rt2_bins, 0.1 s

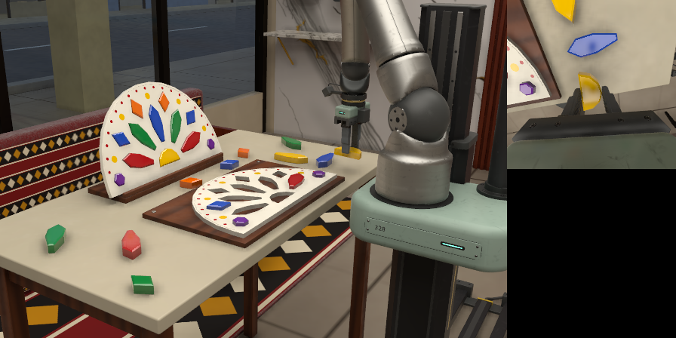R -299 -281 68, 0 0 -100, -99 12 0, 39. Base. Camera 1150 330 527, -80 -51 -32, -54 84 1

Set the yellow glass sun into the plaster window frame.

0 145 126 130 128 128 151 187 128 128 128
